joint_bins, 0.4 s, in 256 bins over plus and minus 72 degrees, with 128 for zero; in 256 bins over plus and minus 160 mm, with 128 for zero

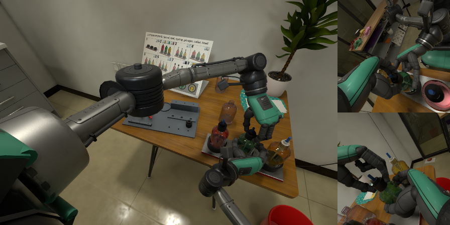R joints 20 11 -59 95 119 91 -11, 506 -56 838, 96 11 -26, 11 -99 0, 54, tips 15 8 124, 24 76 125, 7 78 125, -10 43 56, -22 42 51. L joints 86 6 -85 48 118 -85 -94, 511 -54 890, 0 -4 -100, 68 73 -3, 25, tips 16 -24 124, 23 -68 126, 6 -61 126, -10 -42 56, -22 -42 51. Torso joints 249. Base. Head 27 39. Camera 128 39 1304, 61 35 -71, 45 -89 -5

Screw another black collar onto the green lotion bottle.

128 128 128 128 128 128 128 105 128 128 128 128 128 128 128 128 128 128 128 128 128 128 128 128 128 128 128 128 128 128 116 127 131 128 128 121 128 128 114 128 128 129 133 128 129 131 128 128 128 128 128 128
